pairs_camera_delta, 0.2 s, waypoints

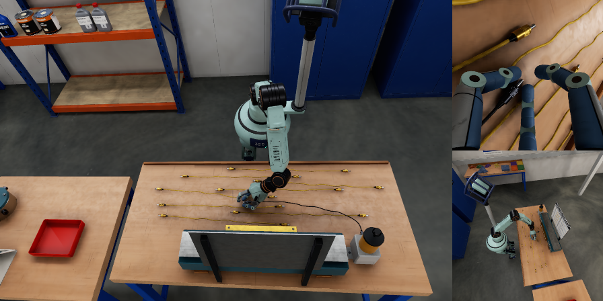R 80 244 1456, -62 51 59, -43 -86 29, 21, tips 0 -18 145, 17 10 147, -16 10 146. Base. Camera 1310, -10 -62 -78

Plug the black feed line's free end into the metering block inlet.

position x=+0 y=+1 z=+1 rotation rx=+0.1 ry=+0.0 rz=-0.1 grip=+18 thumb thumb_x=+0 thumb_y=-14 thumb_z=+2 index index_x=+4 index_y=+2 index_z=+0 middle middle_x=-8 middle_y=+4 middle_z=+1 | base forward=+0 left=+0 turn_left=+0.0
